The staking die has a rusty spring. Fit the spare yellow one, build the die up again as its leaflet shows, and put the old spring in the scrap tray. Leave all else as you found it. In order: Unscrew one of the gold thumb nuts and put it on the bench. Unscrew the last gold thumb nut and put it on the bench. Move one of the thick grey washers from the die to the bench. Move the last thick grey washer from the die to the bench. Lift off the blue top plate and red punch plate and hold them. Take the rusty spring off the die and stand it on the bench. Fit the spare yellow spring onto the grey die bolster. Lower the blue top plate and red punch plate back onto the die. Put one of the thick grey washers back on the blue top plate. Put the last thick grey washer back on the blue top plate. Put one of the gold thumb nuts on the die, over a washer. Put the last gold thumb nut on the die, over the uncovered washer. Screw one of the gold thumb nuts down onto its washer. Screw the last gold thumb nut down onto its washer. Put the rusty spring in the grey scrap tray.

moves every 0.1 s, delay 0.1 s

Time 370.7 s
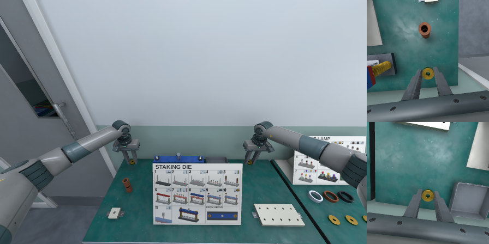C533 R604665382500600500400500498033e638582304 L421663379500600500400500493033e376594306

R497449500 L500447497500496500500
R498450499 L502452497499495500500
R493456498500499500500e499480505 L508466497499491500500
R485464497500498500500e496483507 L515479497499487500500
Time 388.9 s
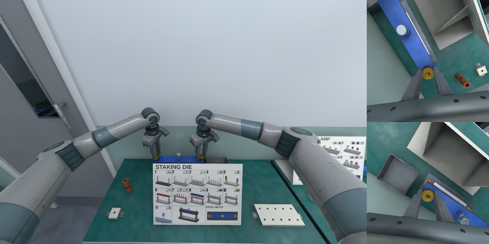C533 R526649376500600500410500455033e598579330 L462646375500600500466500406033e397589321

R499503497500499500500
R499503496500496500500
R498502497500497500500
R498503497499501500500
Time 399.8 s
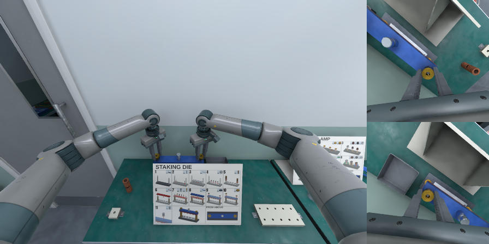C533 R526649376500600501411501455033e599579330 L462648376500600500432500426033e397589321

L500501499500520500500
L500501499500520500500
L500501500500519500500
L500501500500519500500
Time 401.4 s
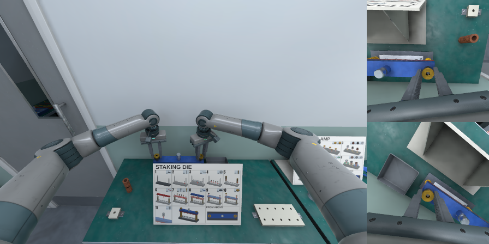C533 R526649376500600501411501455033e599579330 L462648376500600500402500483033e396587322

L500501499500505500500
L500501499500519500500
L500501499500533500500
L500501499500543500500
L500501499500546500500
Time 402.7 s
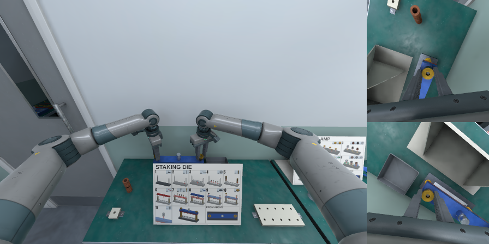C533 R526649376500600501411501455033e599579330 L461648376500600500465500594033e395583322

L500501499500547500500
L500501499500547500500
L500501499500547500500
L501501499500546500500
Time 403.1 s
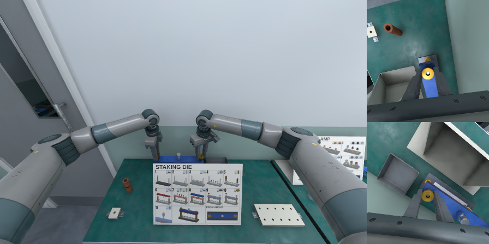C533 R526649376500600501411501455033e599579330 L461648376500600500522500598033e395581322

L501501499500546500500
L501501499500547500500
L501501499500547500500
L501501499500547500500
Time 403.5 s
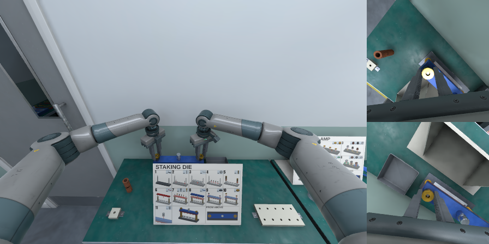C533 R526649376500600501411501455033e599579330 L462648376500600500570500571033e395580323

L501500499500547500500
L501500499500547500500
L501501499500547500500
L501501498500546500500
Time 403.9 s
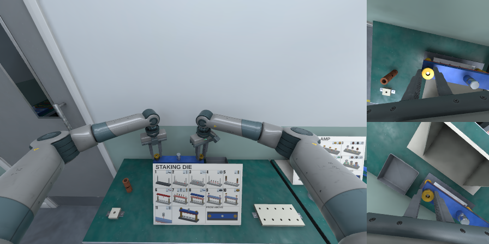C533 R526649376500600501411501455033e599579330 L462648376500600500596500528033e395579323

L501501498500546500500
L501501498500546500500
L501501498500542500500
L500501498500528500500
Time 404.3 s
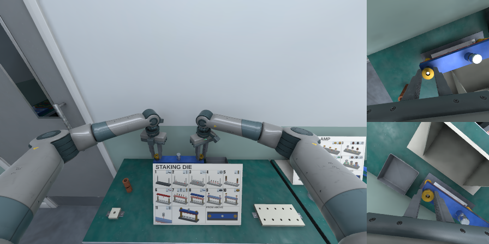C533 R526649376500600501411501455033e599579330 L462648376500600500596500473033e395578323

hold
hold
hold
hold
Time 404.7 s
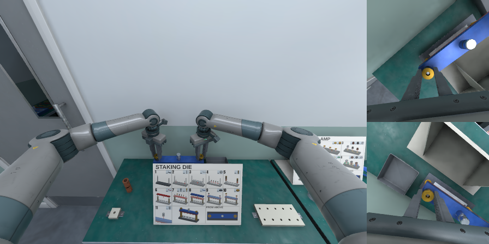C533 R526649376500600501411501455033e599578330 L462648376500600500587500450033e395578323

L500499499500500500518
hold
hold
hold
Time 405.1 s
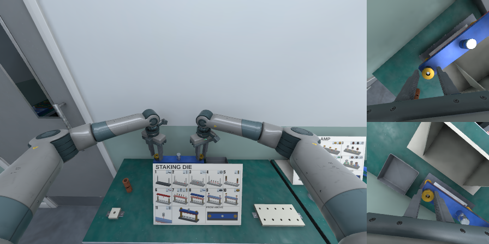C533 R526649376500600501411501455033e599578330 L462648376500600500587500450051e395578323

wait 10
L501499499500496500500
L501499498500485500500
L500499498500473500500
L500499498500465500500
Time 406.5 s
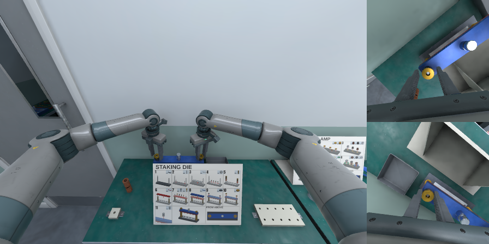C533 R526649376500600501411501455033e599578330 L462648376500600500590500455051e395578323

L500499499500463500500
L501499499500462500500
L501499498500463500500
L501500498500463501500
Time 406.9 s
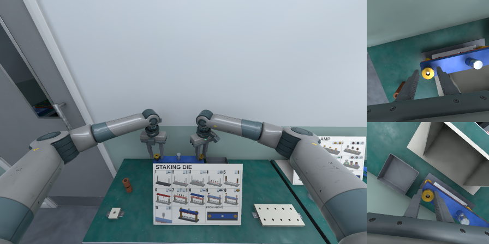C533 R526649376500600501411501455033e599578330 L462648376500600500600500504051e395580323

L501499498500463501500
L501499499500462500500
L500499499501462500500
L500499499500462500500
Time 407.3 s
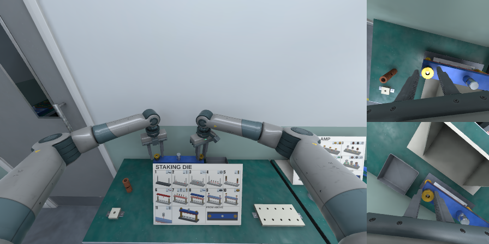C533 R526649376500600501411501455033e599578330 L462648376500600500588500548051e396582322

L500499499500463500500
L500499499500463500500
L500499498500463501500
L500499498500462501500
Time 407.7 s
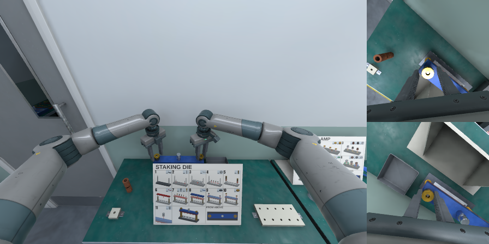C533 R526649376500600501411501455033e599578330 L462648376500600500561500579051e396584322

L501499499500462500500
L500499499500463500500
L501499499500463500500
L501499499500463500500
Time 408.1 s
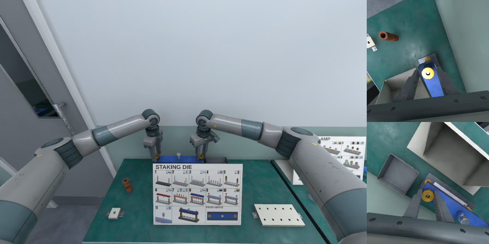C533 R526649376500600501411501455033e599578330 L462648376500600499514501599051e396586322

L501499499500462500500
L500499499500462500500
L500499498500463501500
L500499499500463501500
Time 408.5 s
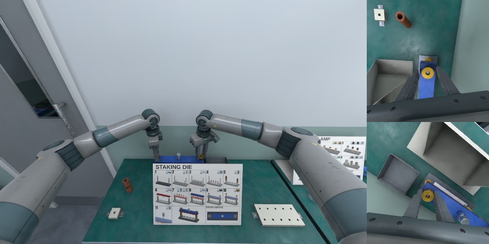C533 R526649376500600501411501455033e599578330 L462648376500600499473501596051e397588321

L500499499500463500500
L500499499500462500500
L500499498500462500500
L501499499500466500500
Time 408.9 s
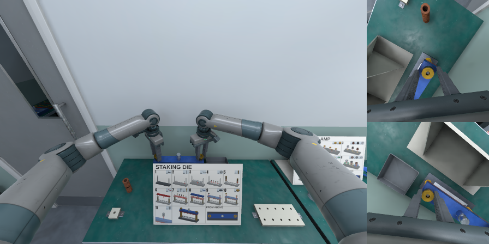C533 R526649376500600501411501455033e599578330 L462648376500600499429501570051e398592321

L501499499500478500500
hold
hold
hold
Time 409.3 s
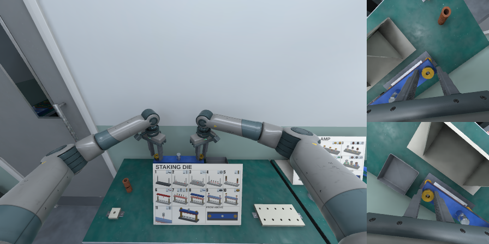C533 R526649376500600501411501455033e599578330 L462648376500600499413501550051e398593320

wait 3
L500499499500500500496
hold
L500499499500500500496
L501499499500500500496
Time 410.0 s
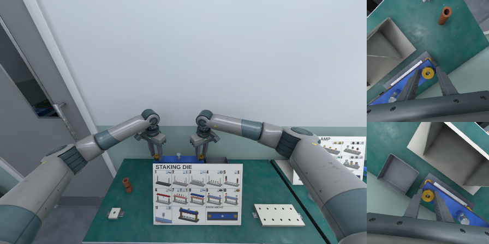C533 R526649376500600501411501455033e599578330 L462648376500600499413501550047e398593320

L501499499500500500496
L501499499501500500496
L500499499501500500496
L500499499500500500496
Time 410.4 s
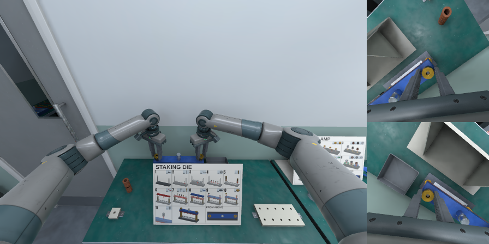C533 R526649376500600501411501455033e599578330 L462648376500600500413501550037e398593320

L500499499500500500496
L501499499500500500496
hold
L500499499500500500496
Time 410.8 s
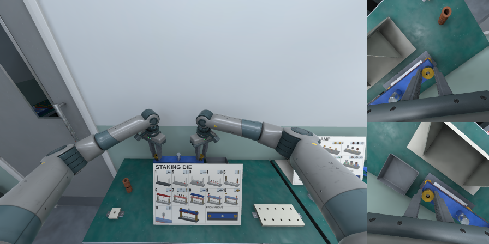C533 R526649376500600501411501455033e599578330 L462648376501600499413501550033e398593320

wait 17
L501499499500505501500
L501499499500520501500
L501499499500535500500
L501499499500545500500
L500499499500548500500
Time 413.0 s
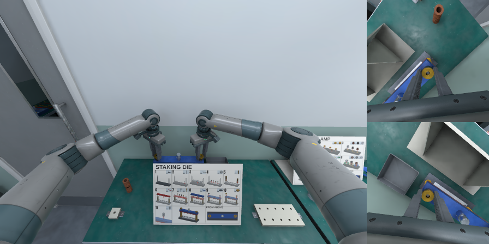C533 R526649376500600501411501455033e599578330 L462648376500600499425500566033e398592321

L500499499500548500500
L500499499500548500500
L501499499500548500500
L501499499500549500500
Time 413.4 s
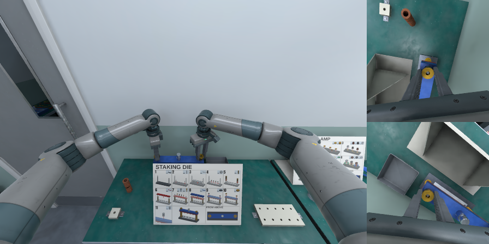C533 R526649376500600501411501455033e599578330 L462648376499600499482501598033e397589321

L501499499500549499500
L501499499500548499500
L501499499500548500500
L501499499500548500500
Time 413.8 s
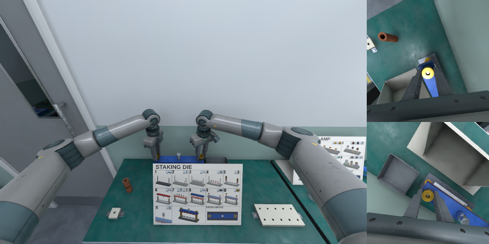C533 R526649376500600501411501455033e599578330 L462648376500600500534501594033e397587322

L501499499500549500500
L501499499500549500500
L501499498500549500500
L500499498500548500500
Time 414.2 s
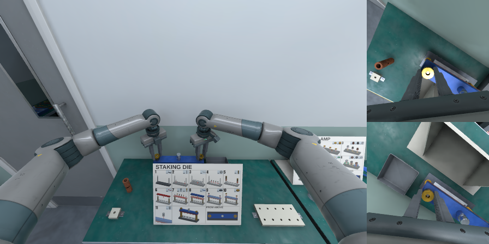C533 R526649376500600501411501455033e599578330 L462648376499600500581501559033e396585322

L501498498500548500500
L501498498500548500500
L500498499500549500500
L500498499500549500500
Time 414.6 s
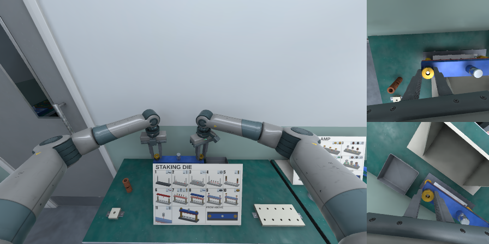C533 R526649375500600501411501455033e599578330 L462648376499600500600501496033e396583322

L500498499500543500500
L500498499500528500500
hold
L500498499500504500500
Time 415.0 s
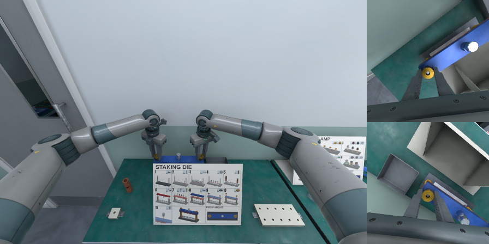C533 R526649375500600501411501455033e599578330 L462649376500600500587501452033e395582322

hold
hold
L500499499500500500518
hold
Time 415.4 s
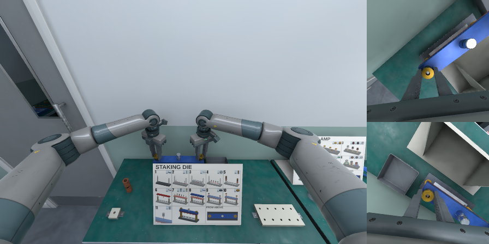C533 R526649375500600501411501455033e599578330 L462649376500600500587500450033e395582322

hold
hold
hold
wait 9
L501499499500496500500
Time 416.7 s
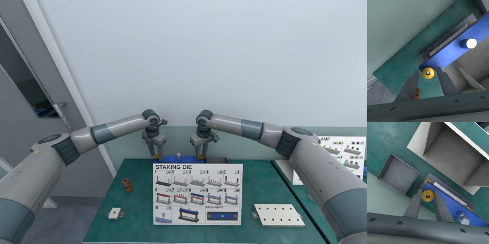C533 R526649376500600501411501455033e599578330 L462649376500600500587500450051e395582322

L501499499500484500500
L501499499500473500500
L500499498500465500500
L500499498500463500500
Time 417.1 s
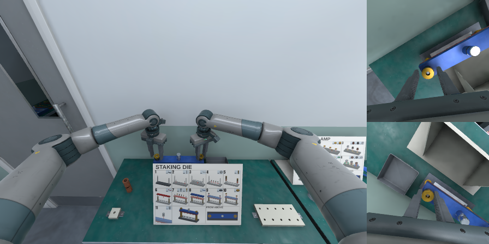C533 R526649376500600501411501455033e599578330 L462649376500600500595500469051e396582322

L500499498500463501500
L501499499500463501500
L501498499501462500500
L500499499501462500500
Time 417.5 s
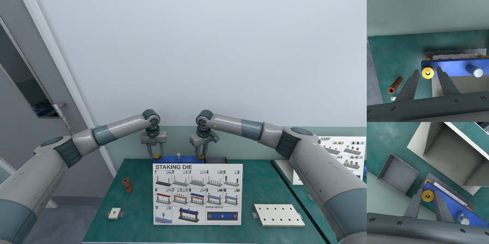C533 R526649376500600501411501455033e599578330 L462648376499600500598501521051e396585322

L500499499500463500500
L500499499500463500500
L501499499500463500500
L500499499500462500500
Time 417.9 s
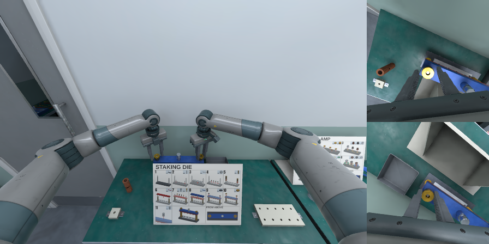C533 R526649376500600501411501455033e599578330 L462648376500600500578500563051e397587321

L501499499500462500500
L500499499500462501500
L501499499500463501500
L500499499500463500500
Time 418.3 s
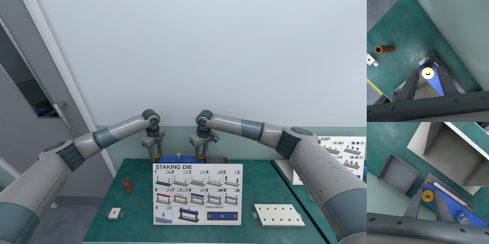C533 R526649376500600501411501455033e599578330 L462648376499600500546501589051e397589321

L500499499500463500500
L500499499500463500500
L501499499500463500500
L501499498500462500500
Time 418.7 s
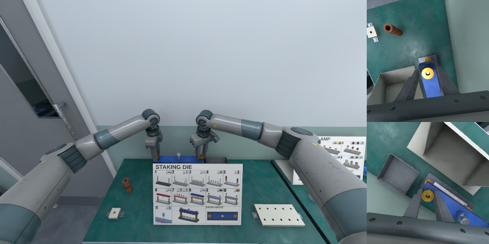C533 R526649376500600501411501455033e599578330 L462648376500600499496501600051e398592321

L501499498500462500500
L501499498500463500500
L501499499500463500500
L501499499500463501500
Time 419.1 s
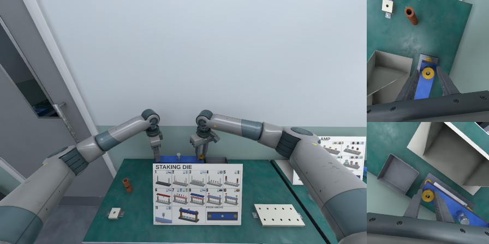C533 R526649376500600501411501455033e599578330 L462648376500600499452501588051e399595320

L500499499500462501500
L500500499500462500500
L500499499500466500500
L500499499500478500500
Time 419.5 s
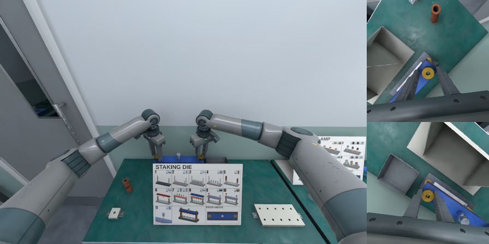C533 R526649376500600501411501455033e599578330 L462649376500600499421501561051e400597320

L501499499
hold
hold
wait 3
L500499499500500500496
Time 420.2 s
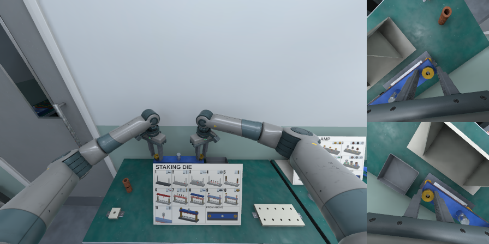C533 R526649376500600501411501455033e599578330 L462649376500600499413501550051e401599319

hold
L500499499500500500496
hold
L501499498500500500496
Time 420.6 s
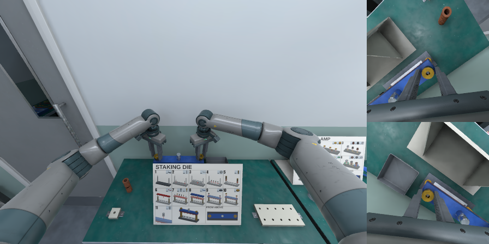C533 R526649376500600501411501455033e599578330 L462649376500600499413501550043e401599319

hold
L501499498500500500496
L500499499
L500499499500500500496
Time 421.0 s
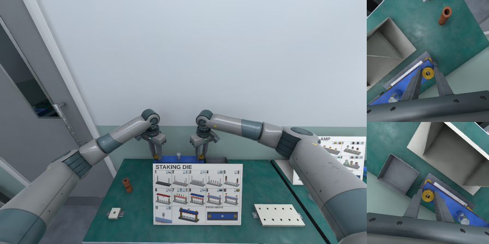C533 R526649376500600501411501455033e599578330 L462649376500600499413501550035e401599319

hold
L501499499500500500496
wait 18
L500499498500505500500
L500499498500520500500
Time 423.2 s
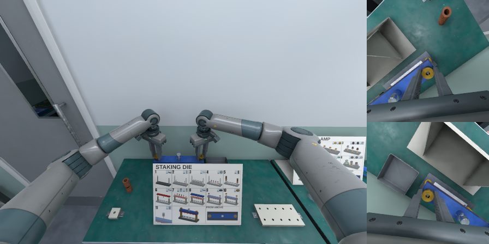C533 R526649376500600501411501455033e599578330 L462649376500600499413501550033e401599319

L500499499500535500500
L501499499500545500500
L501499499500548500500
L501499499500548500500
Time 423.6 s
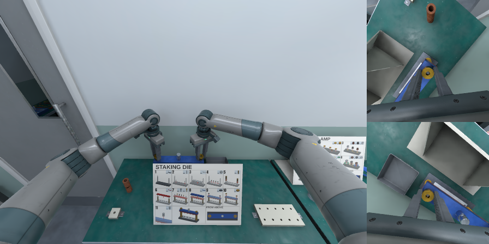C533 R526649376500600501411501455033e599578330 L462649376500600499441501581033e400596320

L500499499500548500500
L500499499500548500500
L500498499500548500500
L500498499500549500500
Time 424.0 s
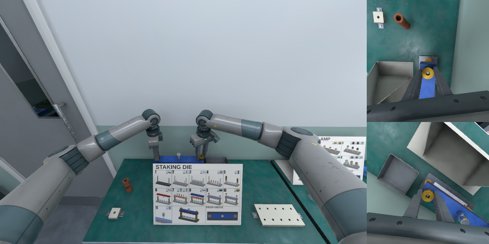C533 R526649376500600501411501455033e599578330 L462649376499600499497501600033e399593321

L500498499500549500500
L500498499500549500500
L500498499500548500500
L500498499500548500500
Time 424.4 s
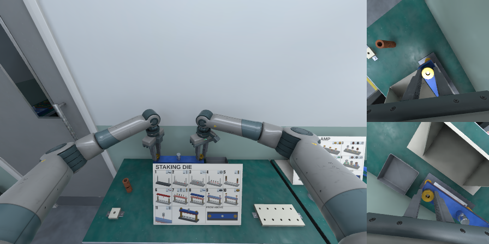C533 R526649376500600501411501455033e599578330 L462649376499600500554501584033e398590321

L500498499500548500500
L500498499500548500500
L500498498500548500500
L500498499500549500500
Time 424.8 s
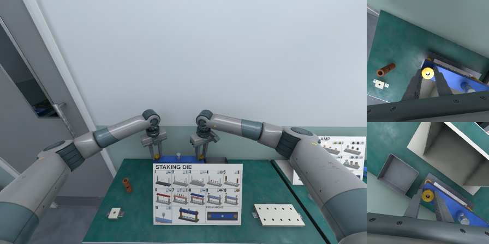C533 R526649376500600501411501455033e599578330 L462649376499600500589501546033e397588321

L501498499499549500500
L501498499499548500500
L501498499500548500500
L501498499500544500500
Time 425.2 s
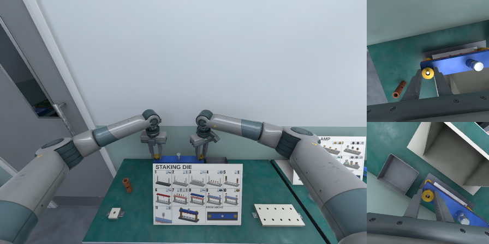C533 R526649376500600501411501455033e599578330 L462649376499600500599501488033e396586322

L500498499500529500500
hold
hold
hold
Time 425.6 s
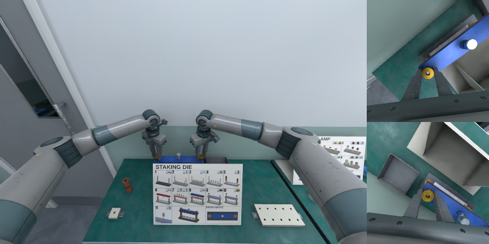C533 R526649376500600501411501455033e599578330 L462649376499600500587501450033e396584322

L500499499500500500518
hold
hold
hold
